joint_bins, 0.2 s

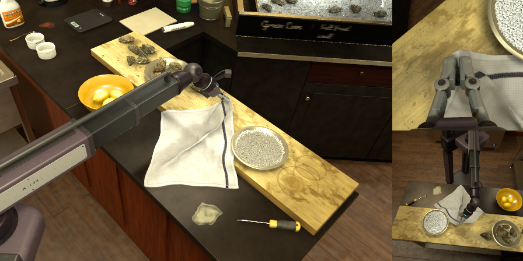R joints 42 159 171 -35 -57 -128, 664 -688 119, 8 -73 -68, -99 -11 0, 3. Torso joints 752. Camera -454 -525 1093, 69 -3 -72, 2 -100 6

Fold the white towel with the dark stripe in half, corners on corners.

127 113 113 119 127 138 20 128
